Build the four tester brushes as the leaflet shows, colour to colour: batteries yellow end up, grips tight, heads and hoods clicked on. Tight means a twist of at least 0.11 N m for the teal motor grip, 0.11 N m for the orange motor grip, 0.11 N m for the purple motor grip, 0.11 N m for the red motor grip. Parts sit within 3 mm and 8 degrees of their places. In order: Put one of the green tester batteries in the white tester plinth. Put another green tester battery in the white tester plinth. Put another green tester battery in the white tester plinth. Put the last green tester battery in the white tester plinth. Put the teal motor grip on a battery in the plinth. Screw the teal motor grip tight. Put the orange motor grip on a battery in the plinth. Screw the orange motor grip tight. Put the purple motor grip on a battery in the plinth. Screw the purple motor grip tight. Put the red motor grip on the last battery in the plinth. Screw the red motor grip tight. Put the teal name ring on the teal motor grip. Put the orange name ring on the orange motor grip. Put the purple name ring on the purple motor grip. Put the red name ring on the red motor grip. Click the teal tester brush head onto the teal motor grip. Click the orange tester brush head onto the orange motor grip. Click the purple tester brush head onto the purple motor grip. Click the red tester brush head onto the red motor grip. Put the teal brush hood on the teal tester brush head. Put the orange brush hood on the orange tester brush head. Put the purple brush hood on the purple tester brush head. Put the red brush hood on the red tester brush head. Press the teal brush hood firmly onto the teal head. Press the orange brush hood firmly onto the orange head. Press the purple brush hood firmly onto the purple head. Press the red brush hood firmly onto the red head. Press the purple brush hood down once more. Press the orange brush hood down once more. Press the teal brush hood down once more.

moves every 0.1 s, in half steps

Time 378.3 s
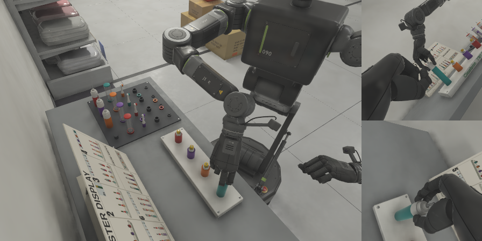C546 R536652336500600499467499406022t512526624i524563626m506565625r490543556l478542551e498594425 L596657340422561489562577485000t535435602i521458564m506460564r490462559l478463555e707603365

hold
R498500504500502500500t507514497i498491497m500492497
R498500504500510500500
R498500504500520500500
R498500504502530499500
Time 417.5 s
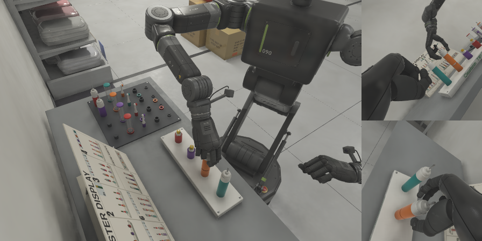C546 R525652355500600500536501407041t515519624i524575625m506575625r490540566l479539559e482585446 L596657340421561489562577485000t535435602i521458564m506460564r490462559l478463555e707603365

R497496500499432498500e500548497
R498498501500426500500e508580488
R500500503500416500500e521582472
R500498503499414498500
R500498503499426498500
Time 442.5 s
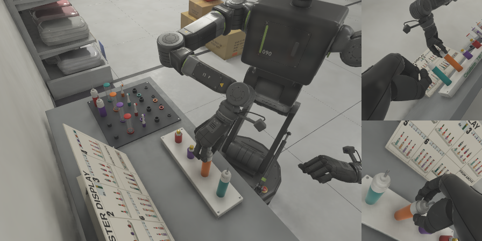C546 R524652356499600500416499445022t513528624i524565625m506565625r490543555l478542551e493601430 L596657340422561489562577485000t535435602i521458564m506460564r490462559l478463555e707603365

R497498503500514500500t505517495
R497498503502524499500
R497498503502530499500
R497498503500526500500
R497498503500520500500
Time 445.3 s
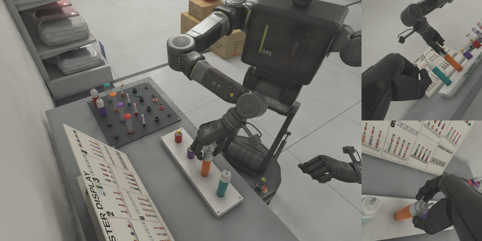C546 R524652357499600500400499491033t512522624i524570625m506570625r490542556l478542551e502598421 L596657340421561489562577484000t535435602i521458564m506460564r490462559l478463555e707603365

Rt502493500r500498506l501498506
Rt501498500i499503500r500499504l500499503
Rl501498503
Rr500500502l501499503
Rr500500502
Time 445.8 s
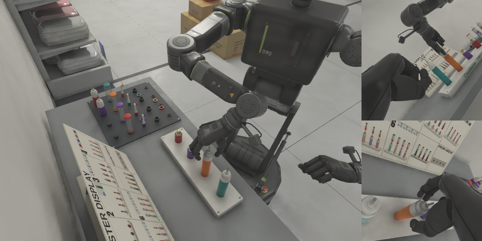C546 R524652357499600500400499491046t514516624i523577625m506577625r490541563l479539557e502598421 L596657340422561489562577485000t535435602i521458564m506460564r490462559l478463555e707603365

Rr500500502
Rr500500502l500500501
Rr500500502
hold
R500492503
R500480503e500482497
R498466501i500501500m500501500e499464496
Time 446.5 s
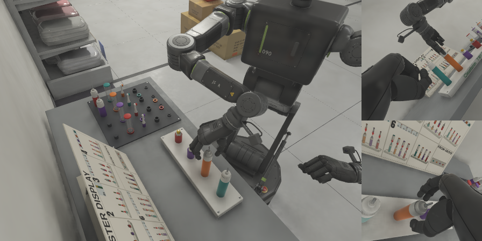C546 R524651357499600500400499491046t514516624i523577625m506577625r490540566l479539559e502597421 L596657340422561489562577485000t535435602i521458564m506460564r490462559l478463555e707603365

R498452501e499448496
R497438503t501499500e499434498
R497426505e501418502
R481428515500494500500e488416520
R455444534500486500500
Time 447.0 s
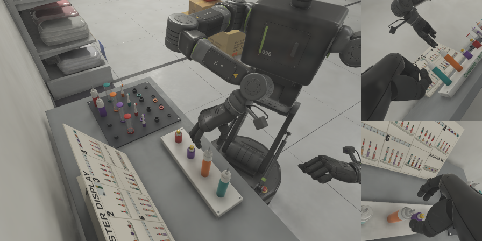C546 R522635358499600500401499489047t515515624i523578625m506578625r490540566l479539559e500579422 L596657340421561489562577485000t535435602i521458564m506460564r490462559l478463555e707603365

R429470553502480499500
R415494564500476497500
R409504566500474500500
R408506567500472500500
R409506566500472500500e446504614
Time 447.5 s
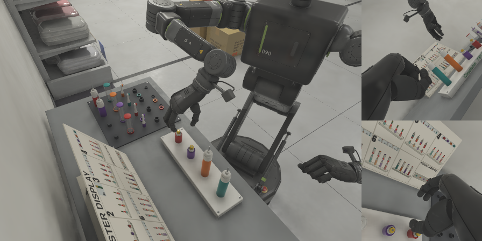C546 R501633373500600500405500468047t515515624i523578625m506578625r490540566l479539559e482577447 L596657340422561489562577484000t535435602i521458564m506460564r490462559l478463555e707603365

R408508567500474500500e454506620
R411510568500474500500e465512619
R409510566500474500500e473514622
R409512566500472500500e485512621
R408514567500474500500
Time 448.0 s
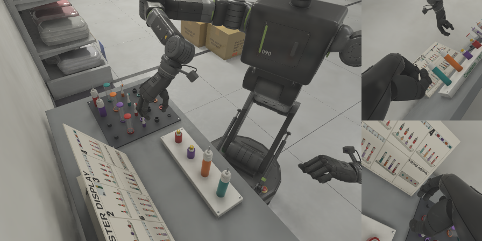C546 R477636389500600500416500446047t515515624i523578625m506578625r490540566l479539559e473580478 L596657340421561489562577485000t535435602i521458564m506460564r490462559l478463555e707603365

R406514569498474501500
R408518570500474500500
R411512568500472500500
R409514566500472500500
R411514565498474501500
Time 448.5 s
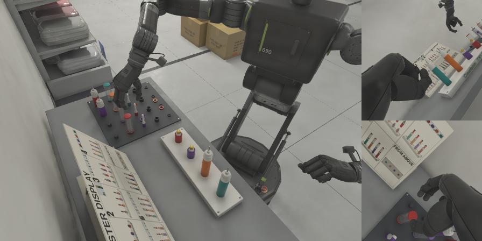C546 R453640406500600500432500427047t515515624i523578625m506578625r490540566l479539559e476585503 L596657340422561489562577484000t535435602i521458564m506460564r490462559l478463555e706603365

R410512563500474500500
R408510565500472500500
R410508563498472501500
R408510565498472501500
R411510562501472502500
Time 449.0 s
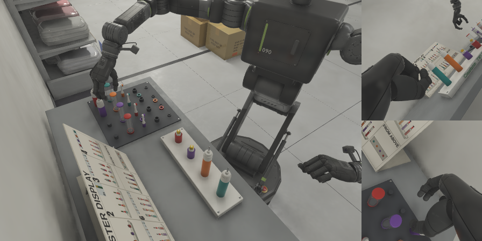C546 R429643423500600499451500413047t515515624i523578625m506578625r490540566l479539559e478587512 L596657340422561489562577484000t535435602i521458564m506460564r490462559l478463555e706603365

R419522556501474502500
R431542546501478502500
R453560531500484500500
R477570516e492516478
R494570505e495514484
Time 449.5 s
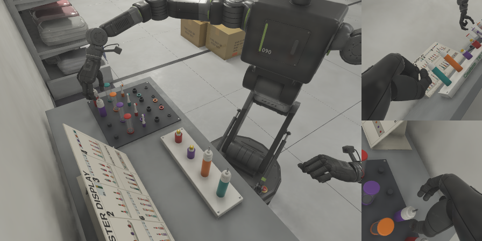C546 R414656433501600500466500406047t515515624i523578625m506578625r490540566l479539559e477591507 L596657340422561489562577484000t535435602i521458564m506460564r490462559l478463555e707603365

R500558500
R502544499
R500532500
R499518498
hold
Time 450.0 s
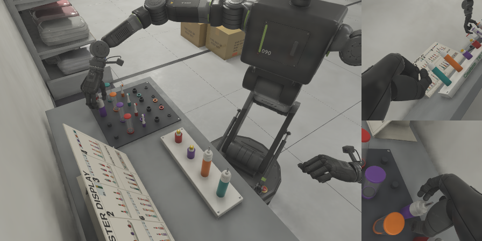C546 R413667433500600500466500406047t515515624i523578625m506578625r490540566l479539559e476595504 L596657340422561489562577484000t535435602i521458564m506460564r490462559l478463555e707603365

hold
hold
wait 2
R503498497
hold
hold
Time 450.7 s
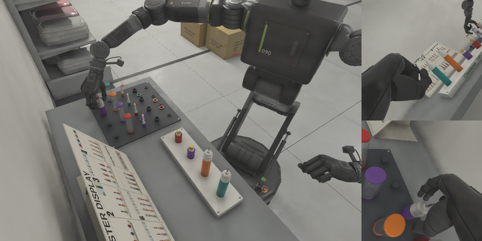C546 R414667433500600500466500406047t515515624i523578625m506578625r490540566l479539559e476595504 L596657340422561489562577484000t535435602i521458564m506460564r490462559l478463555e707603365

hold
R500500500
R500500503t500503500i500498500m500498500
Rt500505500i500496500m500495500
Ri500496500
Rt500504500i500496500m500496500
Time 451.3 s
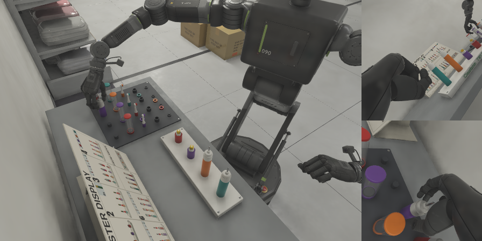C546 R413667433500600500466500406040t515519624i523574625m506574625r490540566l479539559e476595504 L596657340422561489562577484000t535435602i521458564m506460564r490462559l478463555e707603365

Rt500504500i500496500m500496500
Rt500504500i500496500m500496500
Rt499504500i500496500m500496500
Rt499504500i500496500m500496500
Rt500504500i500496500m500496500
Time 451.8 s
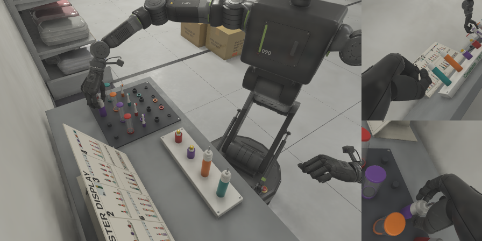C546 R413667433500600500466500406028t515525624i523568625m506567625r490540566l479539559e476595504 L596657340422561489562577484000t535435602i521458564m506460564r490462559l478463555e707603365

Rt500504500i500496500m500496500
Rt500499500i500496500m501500500
Rt500503499i500499500m500499499
Rt501510497i500498499m500496498r500500498l500501499
Rt502516496i499496498m500494498r500500497l500500497
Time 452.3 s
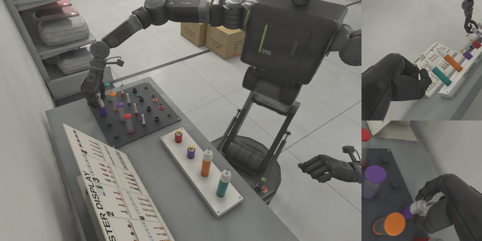C546 R413667433500600500466500406024t515527624i524566625m506566625r490541565l479539559e476595504 L596657340422561489562577484000t535435602i521458564m506460564r490462559l478463555e707603365

Rt501511498m500495499r500500497l501500497
R500496500r500500497l501500497
R500490500i499494499m500494498r500500497
R501482502t501511497r500500497l500500498
R501470502r500500497l500500498
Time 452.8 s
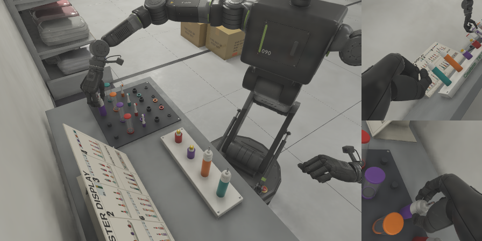C546 R413665433500600500466500406023t515527624i523566625m506566625r490540560l479539554e476594505 L596657340422561489562577484000t535435602i521458564m506460564r490462559l478463555e707603365

R501460502l500501498
R500450500t501512497m499494498r500501497l500501498
R500442500t501514496i499493498m499493497
R500432500l500501499
R500424500t501515496i499492498m500492497r500501499l500501499
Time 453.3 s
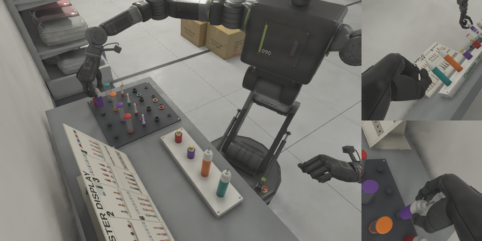C546 R413650433500600500466500406023t515528624i523566625m506565625r490541557l479541552e477591508 L596657340422561489562577484000t535435602i521458564m506460564r490462559l478463555e707603365

R506418498
R514416491500498500500e503474510
R533434481500486500500r499501499l500501499
R552458468500474500500
R567482458500466500500
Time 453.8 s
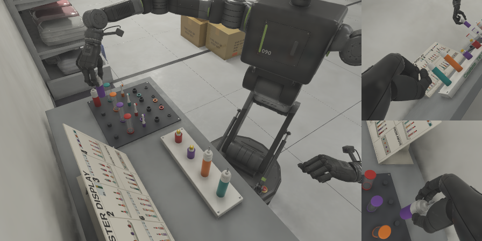C546 R421635429500600499478499402023t515528624i523565625m506565625r490543556l478542551e477586510 L596657340422561489562577484000t535435602i521458564m506460564r490462559l478463555e707603365

R573492453500464500500
R576500451502462499500
R579498448502462499500
R579498448500464500500
R580496453499464498500e494494479
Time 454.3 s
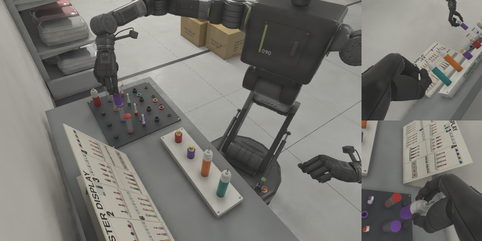C546 R442635416500600500511500401023t515528624i523565625m506565625r490543556l478542550e476587507 L596657340422561489562577484000t535435602i521458564m506460564r490462559l478463555e707603365

R580498453499464498500e494492477
R580498453500464500500
R579500454500464500500
R579498454499464498500
R577498452499464498500
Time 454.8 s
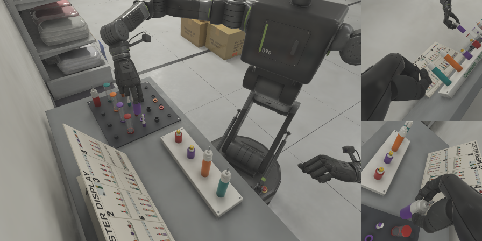C546 R463635404500600500543500410023t515528624i523565625m506565625r490543556l478542550e475586499 L596657340422561489562577484000t535435602i521458564m506460564r490462559l478463555e707603365

R577500452500464500500e491494451
R579500451500464500500e493492447
R582498451500464500500e494496443
R579494451500464500500t500515496m500493498e498496440
R577498452500464500500e498498432
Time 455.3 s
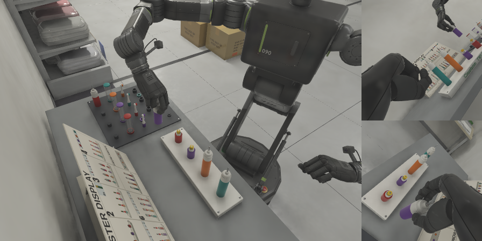C546 R484634391500600500570500429023t515528624i523565625m506565625r490543556l478542550e473585485 L596657340422561489562577484000t535435602i521458564m506460564r490462559l478463555e707603365

R577496452499464498500e502500429
R577498455502464499500e505502427
R576494454500464500500e509498426
R577502458500464500500e512502426
R572500462499466498500e514502432
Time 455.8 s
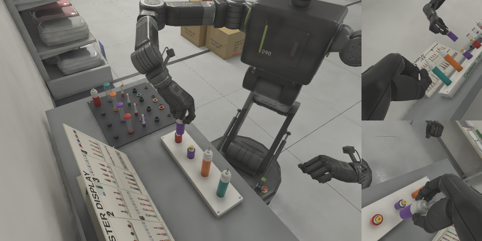C546 R505634379500600500590500456023t515528624i523565625m506565625r490543556l478542550e475585466 L596657340422561489562577484000t535435602i521458564m506460564r490462559l478463555e707603365

R560508469499470498500e515506439
R544518477499480498500
R529530484500488500500
R513536494
R503536500
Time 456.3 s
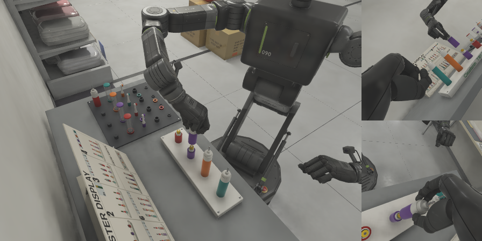C546 R514641374500600500595500468023t515528624i523565625m506565625r490543556l478542550e478588455 L596657340422561489562577485000t535435602i521458564m506460564r490462559l478463555e707603365

R498528504
R497520503
hold
R500500503
R500498503
hold
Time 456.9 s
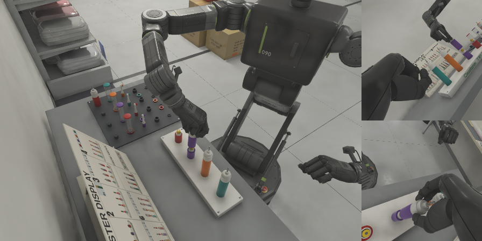C546 R514645374500600500595500468023t515528624i523565625m506565625r490543556l478542550e478590455 L596657340422561489562577485000t535435602i521458564m506460564r490462559l478463555e707603365

hold
hold
hold
R498498504
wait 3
R500500503
R498504501499500498500
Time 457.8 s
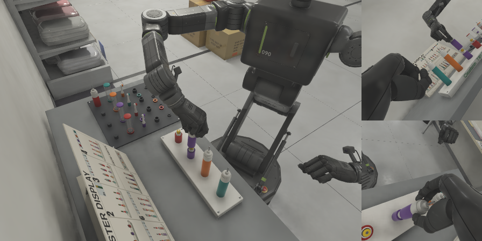C546 R514645374500600500595500468023t515528624i523565625m506565625r490543556l478542550e478591455 L596657340422561489562577485000t535435602i521458564m506460564r490462559l478463555e707603365

R498508501
R498510501497500497500
R498512501
R497510503497500497500
R500508503
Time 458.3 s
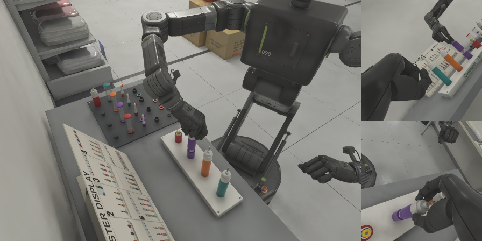C546 R513648374502600499595497468023t515528624i523565625m506565625r490543556l478542550e478593456 L596657340422561489562577485000t535435602i521458564m506460564r490462559l478463555e707603365

R500506503
R500502503
hold
hold
R500500503
R498502501t502514497i499492498m500492497
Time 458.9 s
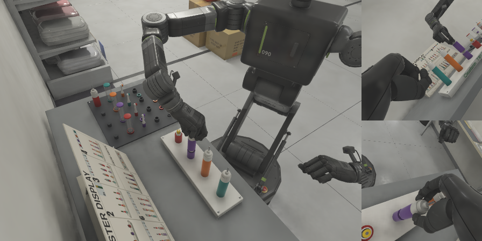C546 R513650374503600498595497468023t515528624i523565625m506565625r490543556l478542550e478594456 L596657340422561489562577485000t535435602i521458564m506460564r490462559l478463555e707603365

R498506501
hold
R500504503
R500504503e502496499
hold
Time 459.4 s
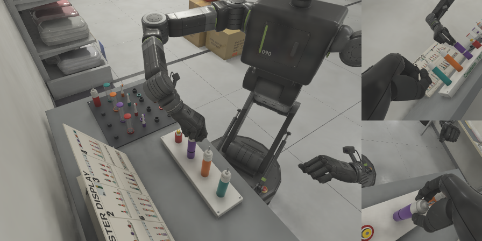C546 R514651374503600498595497468023t515528624i524566625m506565625r490543556l478542550e478594456 L596657340421561489562577484000t535435602i521458564m506460564r490462559l478463555e707603365

hold
hold
hold
R498502501499508498500
R498502501499518498500
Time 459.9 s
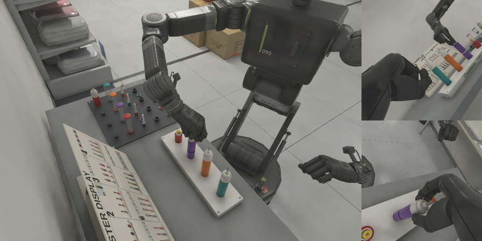C546 R513651374503600498593496465023t515528624i524566625m506565625r490543556l478542550e478594456 L596657340421561489562577485000t535435602i521458564m506460564r490462559l478463555e707603365

R498502504500528500500
R497502503500534500500
R498502501500538500500
R498502501500540500500e492484528
R498502501500540500500e493480526
